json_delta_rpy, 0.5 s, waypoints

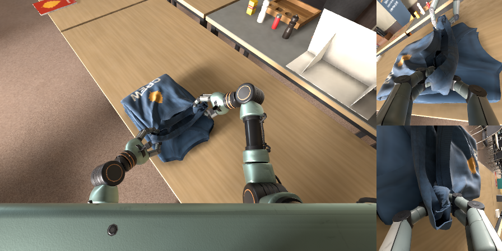R 553 -46 868, 28 66 -70, 58 46 67, 9, tips 0 -13 144, 12 13 146, -12 14 146. L 419 122 870, 75 -44 -49, -66 -53 -53, 14, tips 0 16 145, 12 -15 147, -12 -15 147. Base. Head 0 60. Camera 119 0 1481, 50 0 -87, 0 -100 0

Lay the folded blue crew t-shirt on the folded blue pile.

{"right": {"position": {"x": -3.6, "y": -3.5, "z": 2.1}, "grip": 0.24, "thumb": {"thumb_x": 0.0, "thumb_y": -12.3, "thumb_z": 1.8}, "index": {"index_x": 0.0, "index_y": 10.5, "index_z": 0.5}, "middle": {"middle_x": 0.0, "middle_y": 10.2, "middle_z": 0.5}}, "left": {"position": {"x": -4.2, "y": -1.7, "z": 2.2}, "rotation": {"roll": 0.2, "pitch": 0.0, "yaw": 0.0}, "grip": 0.26, "thumb": {"thumb_x": 0.0, "thumb_y": 10.1, "thumb_z": 0.1}, "index": {"index_x": 0.0, "index_y": -9.5, "index_z": 0.0}, "middle": {"middle_x": 0.0, "middle_y": -8.9, "middle_z": -0.4}}, "base": {"forward": -0.1, "left": 0.0, "turn_left": 0.0}, "head": {"pan": 0.0, "tilt": -0.1}}
